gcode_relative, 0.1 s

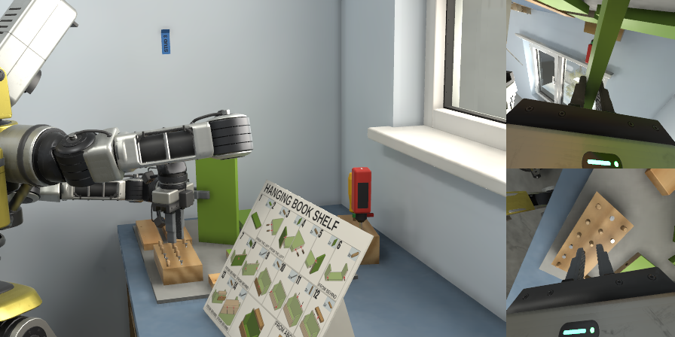R 318 -260 90, -1 0 -100, 100 -1 -1, 22. L 517 -236 142, 12 -99 1, 99 12 0, 18. Base. Camera -1061 -1140 613, 88 43 -22, 43 -90 -3

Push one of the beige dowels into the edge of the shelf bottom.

T1 G91 G1 X1.2 Y0.7 Z-7.0
T2 G91 G1 X0.0 Y0.0 Z0.0 A0.0 B0.0 C0.0 S0.0
